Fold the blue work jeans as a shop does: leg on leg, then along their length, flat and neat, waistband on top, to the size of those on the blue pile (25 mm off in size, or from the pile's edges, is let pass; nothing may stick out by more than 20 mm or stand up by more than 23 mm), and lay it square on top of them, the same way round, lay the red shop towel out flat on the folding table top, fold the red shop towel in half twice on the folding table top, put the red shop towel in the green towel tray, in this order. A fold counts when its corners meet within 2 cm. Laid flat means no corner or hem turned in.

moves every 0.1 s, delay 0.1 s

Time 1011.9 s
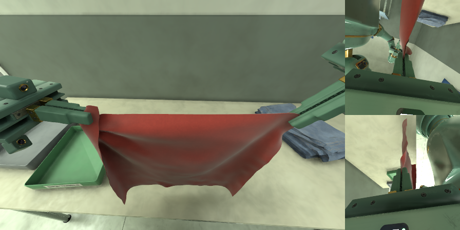C540 R552533286457590509499509400002e634520258 L468532290599516498501508600003e381579257 E500541

R500500500499500500500
hold
hold
E500503
E500519
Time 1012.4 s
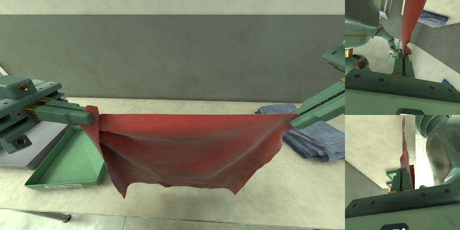C541 R552533286457590508499508400002e634520257 L468532290599516498501508600003e381579257 E500541

E500543
E500561
E500560
E500541
hold
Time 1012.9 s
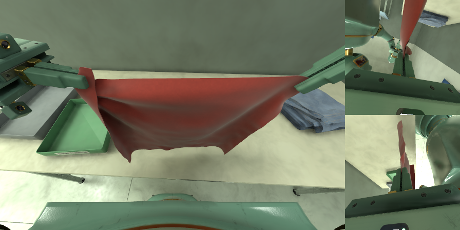C555 R552528289457590508499508400002e634516260 L468527293599516497502508600003e381574261 E500556

hold
hold
hold
hold
hold
